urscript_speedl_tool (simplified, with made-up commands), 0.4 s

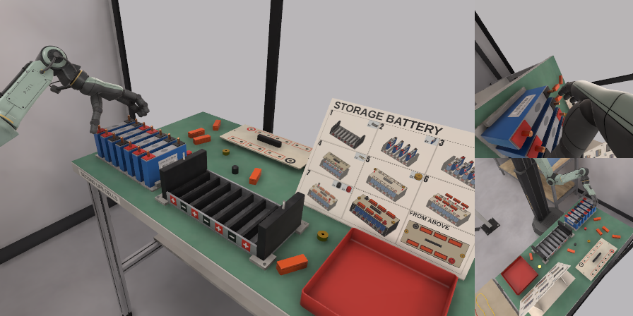R -380 434 982, 39 87 -32, 63 0 78, 115, tips 20 -34 136, 27 146 135, 5 146 136, -16 147 132. Base. Camera 1414, 1 49 87, 100 -2 0

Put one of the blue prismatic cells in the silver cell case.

speedl(in_tool([0.003, -0.001, 0.009, 0.00, 0.00, 0.00]), a=5)
rq_move(0)
set_thumb([0.000, 0.000, 0.000])
set_index([0.000, 0.000, 0.000])
set_middle([0.000, 0.000, 0.000])
set_ring([0.000, 0.000, 0.000])
set_base([0.000, 0.000, 0.000])
